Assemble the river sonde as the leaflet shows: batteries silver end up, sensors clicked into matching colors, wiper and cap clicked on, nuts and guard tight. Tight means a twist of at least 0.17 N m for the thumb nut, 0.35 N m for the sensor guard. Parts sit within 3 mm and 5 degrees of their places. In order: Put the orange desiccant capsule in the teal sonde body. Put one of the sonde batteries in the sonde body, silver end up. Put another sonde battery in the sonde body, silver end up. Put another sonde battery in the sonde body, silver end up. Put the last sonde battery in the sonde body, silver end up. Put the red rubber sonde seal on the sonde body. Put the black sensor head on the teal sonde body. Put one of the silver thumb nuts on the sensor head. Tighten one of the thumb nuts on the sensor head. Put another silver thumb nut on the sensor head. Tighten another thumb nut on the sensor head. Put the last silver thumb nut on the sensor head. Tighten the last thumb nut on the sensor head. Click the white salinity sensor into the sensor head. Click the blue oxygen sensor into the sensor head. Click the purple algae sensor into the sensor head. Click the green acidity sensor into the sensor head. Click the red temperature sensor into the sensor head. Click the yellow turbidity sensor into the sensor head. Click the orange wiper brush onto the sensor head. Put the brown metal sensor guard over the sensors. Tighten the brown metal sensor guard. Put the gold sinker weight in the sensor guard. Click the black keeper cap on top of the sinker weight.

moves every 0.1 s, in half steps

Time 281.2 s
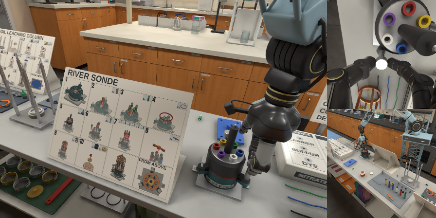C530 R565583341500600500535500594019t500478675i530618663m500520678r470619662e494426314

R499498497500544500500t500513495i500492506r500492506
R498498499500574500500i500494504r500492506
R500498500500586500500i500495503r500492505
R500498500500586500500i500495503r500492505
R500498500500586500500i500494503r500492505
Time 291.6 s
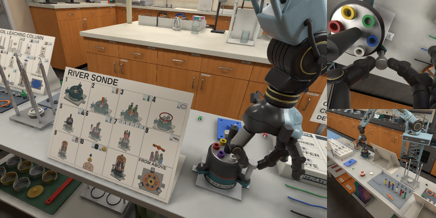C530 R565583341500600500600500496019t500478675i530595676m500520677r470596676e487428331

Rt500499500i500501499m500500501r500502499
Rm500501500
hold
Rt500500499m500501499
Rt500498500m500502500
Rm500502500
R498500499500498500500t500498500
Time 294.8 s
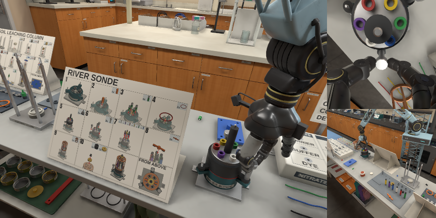C530 R565583341500600500582500558019t500478675i530608669m500520677r470608669e490427323

R500498500500586500500i500492505r500492505
R501498498500582500500i500493504r500492504
R500498500500556500500
R500498500498524499500
Rr500497501
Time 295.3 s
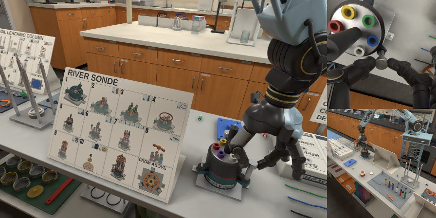C530 R565583341500600500600500496019t500478675i530599675m500520677r470597675e487428331

hold
Rt500509497i500499500m500484494
Rt500504499m500493498r500501500
Rt500499500i500501500m500501500
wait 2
Rt500499500m500501500
Rm500502500
Rt500499500
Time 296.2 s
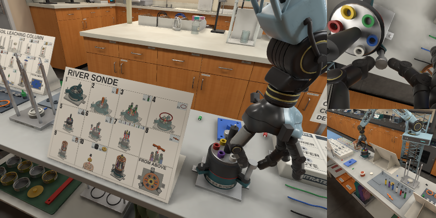C530 R565583341500600500600500496024t500475675i530599675m500522677r470596676e487428331

R498500499500498500500t500499499
R498500499500472500500
R498500499500438500500t500499500i500506496r500507496
R501500498502418501500t500499501i500515490m500501500r500516491e515494465
R500500500502414501500t500498501i500518488r500517490e515496463
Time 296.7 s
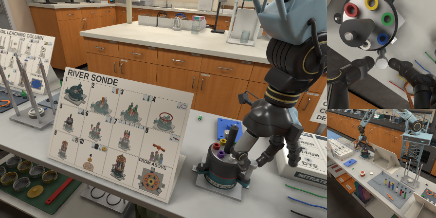C530 R565583341500600500592500540027t500474675i530608669m500524678r470607670e489427326

R500500500500414500500i500515489m500501501r500516489e516496461
R500498500500416500500i500511492m500501500r500512491
R501498498500416500500i500507494m500501500r500509492
R500500500500418500500i500504496r500506495
R500500500500442500500i500502498
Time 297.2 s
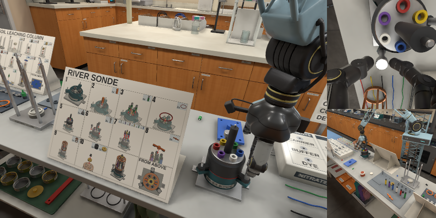C530 R565583341500600500538500592029t500473676i530620661m500525678r470623658e493426316

hold
hold
Ri500505496
Ri500503497
Rt500504500m500496500
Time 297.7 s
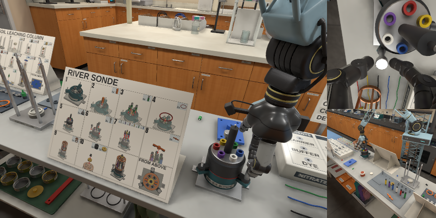C530 R565583341500600500535500594029t500473676i530624657m500525678r470624657e493426315

Rt500507500m500493500
Rt500504500m500496500
Rt500501500m500501500
Rt500503499i500498501m500493498r500499501
Rt500508497i500493506m500485495r500493506
Rt500513495i500493506m500479492
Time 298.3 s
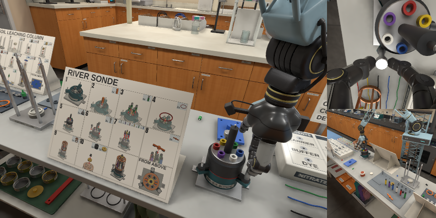C530 R565583341500600500535500594021t500477676i530622659m500521678r470622659e493426315

R498500499500502500500i500492506r500492506
R498498499500528500500t500513495i500492506m500480492r500492506
R498498499500560500500i500492505r500492506
R499498502500580500500t500512496i500492505r500492505
R499498502500586500500i500492505r500492505
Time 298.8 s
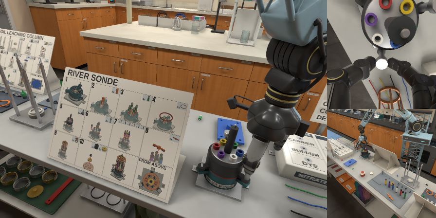C530 R565583341500600500566500575019t500478675i530609668m500520678r470610669e492427319

R500498500500586500500i500492505r500492505
R500498500500586500500i500492505r500492505
R498498499500586500500i500492504r500493503
R500498500500584500500i500492504r500496502
R500498500498556499500r500497501
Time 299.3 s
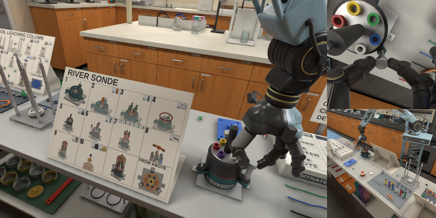C530 R565583341500600500600500500019t500478675i530596675m500520678r470598675e488428330

R500498500498522499500r500496501
R500498500500504500500
hold
Rt500511496m500483494
Rt500505499m500493498
Rt500499500m500501500
R500500500
hold
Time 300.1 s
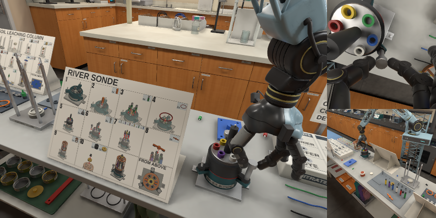C530 R565583341500600500600500496023t500476676i530595676m500522678r470594676e487428331

Rt500499500m500501500
Rt500498500m500502500
Rt500497500m500503500
Rm500502500
Ri500511494r500511495
R500500500500498500500i500517491m500501500r500516491
R500500500500472500500i500517490r500520488
R500500500500438500500i500516489r500518488
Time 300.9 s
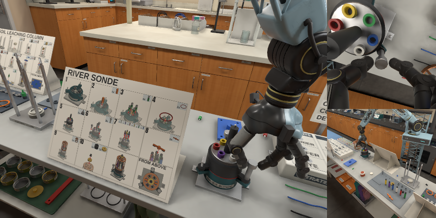C530 R565583341500600500600500504029t500473676i530610668m500525678r470609668e487428331

R498498499500418500500i500514490r500514491
R498498499500414500500i500510492r500508494
R500500500500414500500r500504496
R500500500500416500500i500502498r500502498
R500500500500416500500i500502499
